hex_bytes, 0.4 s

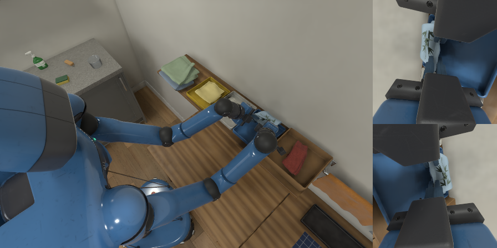R 303 755 443, 33 67 67, 55 -71 44, 4. L 264 755 496, 73 66 16, -55 71 -44, 9. Base. Camera 1138, -7 84 54, 100 9 0

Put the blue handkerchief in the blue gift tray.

8176DD7B0855806826F1981F9217B07A28007E3F04800800800
